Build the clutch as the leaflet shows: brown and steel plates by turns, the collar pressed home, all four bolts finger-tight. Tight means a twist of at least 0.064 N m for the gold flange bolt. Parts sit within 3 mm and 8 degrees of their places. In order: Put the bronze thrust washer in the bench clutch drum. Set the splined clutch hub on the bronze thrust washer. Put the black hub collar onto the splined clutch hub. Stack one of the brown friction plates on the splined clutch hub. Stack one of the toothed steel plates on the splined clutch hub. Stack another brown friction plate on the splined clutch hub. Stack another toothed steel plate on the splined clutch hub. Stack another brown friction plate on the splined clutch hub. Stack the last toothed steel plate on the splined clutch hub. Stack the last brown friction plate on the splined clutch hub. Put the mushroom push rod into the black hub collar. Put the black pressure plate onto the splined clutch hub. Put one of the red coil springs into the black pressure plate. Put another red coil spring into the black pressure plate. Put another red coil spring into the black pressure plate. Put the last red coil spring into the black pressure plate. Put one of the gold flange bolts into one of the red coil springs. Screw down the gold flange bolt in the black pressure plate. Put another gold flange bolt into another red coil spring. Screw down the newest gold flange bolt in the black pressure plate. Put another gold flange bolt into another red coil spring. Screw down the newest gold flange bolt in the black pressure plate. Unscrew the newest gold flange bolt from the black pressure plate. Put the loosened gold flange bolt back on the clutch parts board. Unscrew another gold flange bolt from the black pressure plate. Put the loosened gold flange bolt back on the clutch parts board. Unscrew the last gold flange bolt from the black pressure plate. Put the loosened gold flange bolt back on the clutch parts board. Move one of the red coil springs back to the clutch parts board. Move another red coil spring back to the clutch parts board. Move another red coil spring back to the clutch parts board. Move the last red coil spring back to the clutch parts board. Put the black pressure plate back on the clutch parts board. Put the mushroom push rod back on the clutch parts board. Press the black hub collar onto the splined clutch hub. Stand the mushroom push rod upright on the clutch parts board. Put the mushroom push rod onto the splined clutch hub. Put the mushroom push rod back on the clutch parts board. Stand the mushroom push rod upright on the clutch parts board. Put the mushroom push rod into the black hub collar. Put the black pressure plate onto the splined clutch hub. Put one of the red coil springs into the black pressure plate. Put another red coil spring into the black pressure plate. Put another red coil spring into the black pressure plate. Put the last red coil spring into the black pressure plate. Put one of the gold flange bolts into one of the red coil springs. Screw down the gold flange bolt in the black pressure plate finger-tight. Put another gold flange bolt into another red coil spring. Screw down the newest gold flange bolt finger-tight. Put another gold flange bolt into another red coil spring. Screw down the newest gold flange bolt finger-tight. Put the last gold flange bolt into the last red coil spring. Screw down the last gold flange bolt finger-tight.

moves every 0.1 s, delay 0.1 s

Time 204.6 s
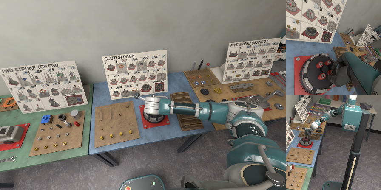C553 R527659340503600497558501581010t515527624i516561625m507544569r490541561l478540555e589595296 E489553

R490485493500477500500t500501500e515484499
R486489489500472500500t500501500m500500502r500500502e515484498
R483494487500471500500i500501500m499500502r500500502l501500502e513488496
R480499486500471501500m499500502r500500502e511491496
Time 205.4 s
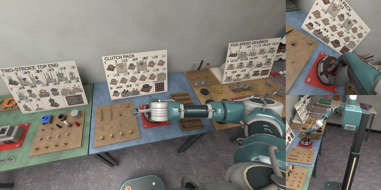C553 R514654332503600498485502599012t515528624i515566625m506544574r490541565l479539559e597587294 E489553

R480502486500471501500
R481502485500471501500e503489503
R480502486500472501500
R480502486499472501500
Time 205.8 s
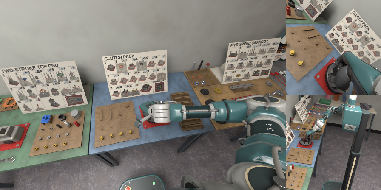C553 R505655326502600500444501583012t515528624i515566625m506544574r490540566l478539559e597584296 E489553

R480502486499471500500
R480502486500471500500
R480502485500471501500
R480502485499471501500e485483519
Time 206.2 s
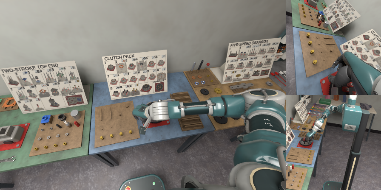C553 R498656322502600500418502557012t515528624i515566625m506544574r490540566l478539559e595581299 E489553

R480502486499471500500
R480503486500471500500
R482505486500471501500
R486508488499473501500
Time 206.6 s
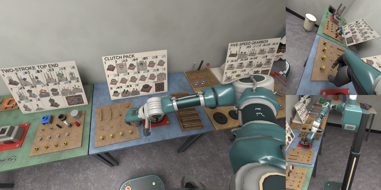C553 R488658315501600500401501511012t515528624i515566625m506544574r490540566l478539559e584572311 E489553

R489511492500475500500
R493509495500482500500
hold
hold
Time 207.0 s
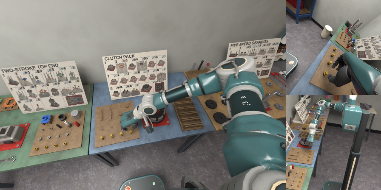C553 R485661313500600500402500481012t515528624i515566625m506544574r490540566l478539559e575566317 E489553

R500499498500500500500
R499500498
hold
hold
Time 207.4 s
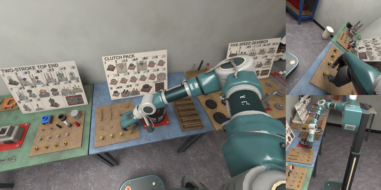C553 R485661312500600500402500480012t515528624i515566625m506544574r490540566l478539559e574566317 E489553

hold
R498500498
hold
R498500498
hold
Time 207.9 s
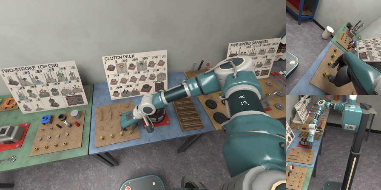C553 R484662312500600500402500480012t515528624i515566625m506544574r490540566l478539559e574566317 E489553

hold
R500511499
R500522499500501500500e494512500
R500522499e495514499
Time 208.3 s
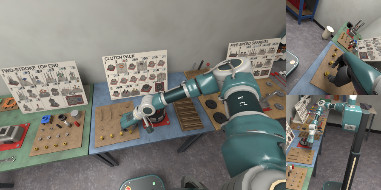C553 R484666312500600500402500481012t515528624i515566625m506544574r490540566l478539559e573569317 E489553

R500516499e500513497
R499508498e500509498
R499502498e501503499
Re500500500
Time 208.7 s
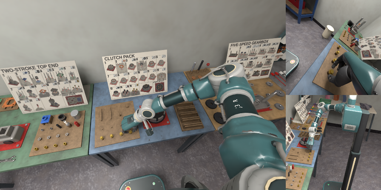C553 R484671312500600500402500481012t515528624i515566625m506544574r490540566l478539559e572573316 E489553

hold
Rt500502500i500499500
Rt500504500i500497500
Rt500504500
Rt500504500i500496500
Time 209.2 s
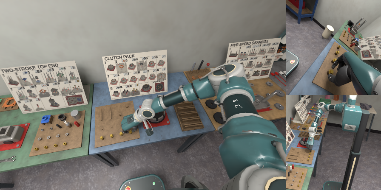C553 R484671312500600500402500481008t515531624i515564625m506544574r490540566l478539559e572572316 E489553

Rt500504500i500496500
Ri500496500
Rt500504500i500496500
Rt500504500i500496500
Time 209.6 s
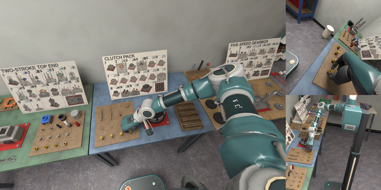C553 R484671312500600500402500481003t515534624i516560625m506544574r490540566l478539559e572572316 E489553

R499498498t500499500i500499500
R500489499t501504499i501496499m500500499
R503479501501497499500t501506498i501494498m500500497r500500497l501500497
R510475507501491499500t501508498i501494498e517494494
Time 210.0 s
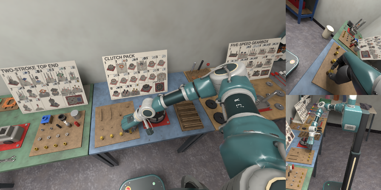C553 R485666313500600500402500479002t515535624i516558625m506544573r490540565l479539559e574569316 E489553

R517475513500484499500m500500497r500500497e524501489
R524476517499478499500m500500497r500500497l501501497
R527478521499474500500i501494498m500500497
R530480523499471500500m500500497r500500497
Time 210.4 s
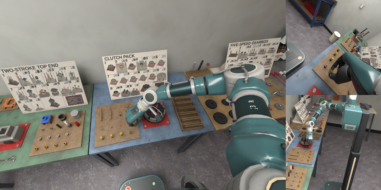C553 R495656320500600500413500451001t515536624i516558625m506544569r490540561l479540555e582569312 E489553

R531481524500470499500m500500497r500501498l500501499
R531483525500470499500e494492505
R531485525500470499500
R530491524500471499500m500500499r499501499l500501499
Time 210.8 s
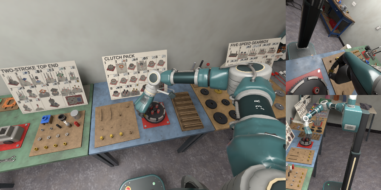C553 R507649330499600500438500422001t515535624i516558625m506544566r490541559l479540554e582568312 E489553

R527501521500474498500
R520506515500481498500
R510505507
hold
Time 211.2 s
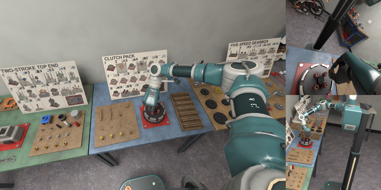C553 R517649337499600500466500406001t515535624i516558625m506545566r490542558l478541553e578568314 E489553

hold
hold
hold
hold
R499500500500499500500
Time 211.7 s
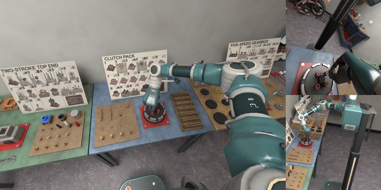C553 R518650338500600500466500406001t515535624i516558625m506545566r490542558l478541553e578568315 E489553

hold
hold
hold
R500500499
R500502499500500501500
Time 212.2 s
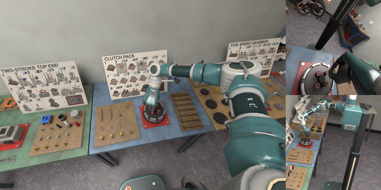C553 R517650338500600500467500406001t515535624i516558625m506545566r490542558l478541553e577568315 E489553

R500504499
R500505499499500502500
R500504499
R500504499500500501500
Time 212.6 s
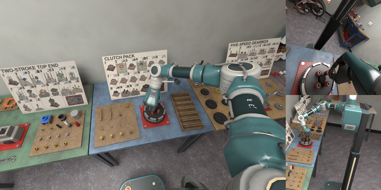C553 R518652338498600499467498406001t515535624i516558625m506545566r490542558l478541553e577569315 E489553

R499504499
R499504499e496500502
R499504499
R499504499
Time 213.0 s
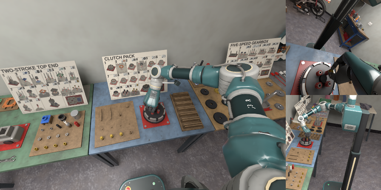C553 R518654338497600499467499406001t515535624i516558625m506545566r490542558l478541553e577570315 E489553

R499505498
R499504499
R499499499
hold
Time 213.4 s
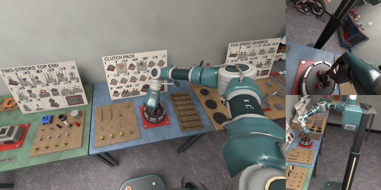C553 R518655338497600499467499406001t515535624i516558625m506545566r490542558l478541553e576571315 E489553

hold
hold
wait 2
R499499498500498499500t501506498i501495499
R499498498501494497500t500503499i500498499
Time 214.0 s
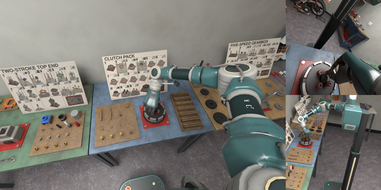C553 R518655338498600499468499405001t515535624i516558625m506545566r490542558l478541553e576570315 E489553

R499499498501489497500t500499500i500500499
R499500498500487499500i500501500
R500500498500491500500t500499500i500502500
Rt500498500i500503500
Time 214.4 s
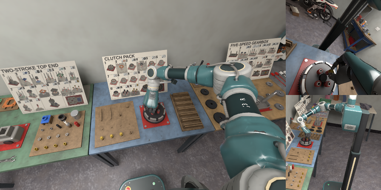C553 R518655338500600500482500402004t516534625i516559625m506545566r490542558l478541553e573570316 E489553

Rt500497500i500504500
Rt500497500i500502500
Rm500500502r500500502l500499502
Ri499501500m500499505r500500503l500500503
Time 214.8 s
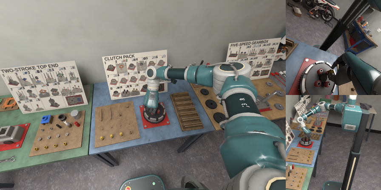C553 R518655338500600500483500401008t515530625i516563625m506545566r490542558l478541553e573570316 E489553

Rm500500504r500500504l500498505
Rm500501504r500500503e501507498
Rm500500502l501499503e503515495
R499500499m500500502r500500502e503520493
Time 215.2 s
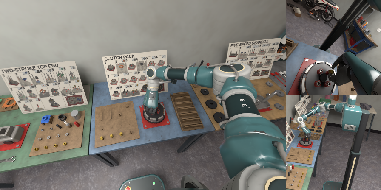C553 R518655338500600500483500401009t515530625i515564625m506544571r490541563l478539558e573571316 E489553

Rm500500502e502521493
Rl500500501e501520493
Rm500500502r500499501e500520493
hold
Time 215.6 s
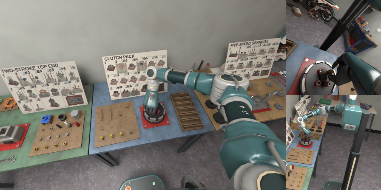C553 R518655338499600500483500401009t515530625i515564625m507544573r490541565l478539559e575582312 E489553

Rr500499501
hold
hold
Rt500505500i500498501
R499499499500502499500i500496501
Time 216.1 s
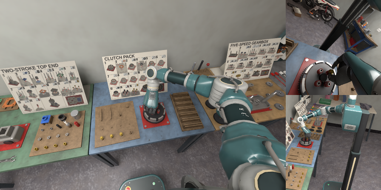C553 R518655338500600500483500401009t515530625i515564625m507544574r490540566l478539560e575582312 E489553

R499499499500505499500t499506500i500495500
R498499499501508500500t500505500i501493500
R499500498501517500500t499500500i501493500
R499500498500529501500t500503499i501497499
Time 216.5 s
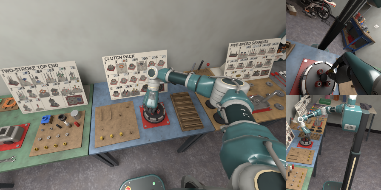C553 R518655338501600500469500405002t515534625i516558627m507544574r490540566l478539560e577583310 E489553

R500500498500541501500t500509497i501494497m500499499r500500499l501500499
R500500499501549500500t502514496i501491496m500500497r500500497l501500497
R499500499501553500500t503514495i501490496
R499499499501553501500i502489496m500500497r500500497l501500497e537495472
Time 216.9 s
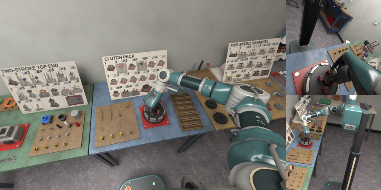C553 R517655338501600500416501446000t514536624i516558626m507544572r490540563l479539557e591584300 E489553

R499499499501550501500t503512496m500500497r500500497l501500498
R499500499501546501500m500500497l500500498
R499500498501542501500m500500497r500500497l500500498
R499500498501539501500
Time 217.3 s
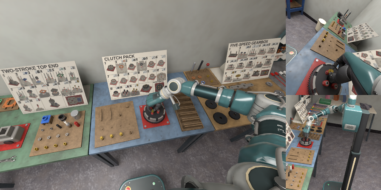C553 R517655338501600500400501505000t514536624i517558626m507544569r490540561l479539555e600582293 E489553

R498500498501537501500t503512496i501489496m500500497r500501497l500501498e511509482
R498499498501537500500e506524477
R498499498501539500500t504512496m500500497l500501498e500535474
R498499499501541500500e493542473
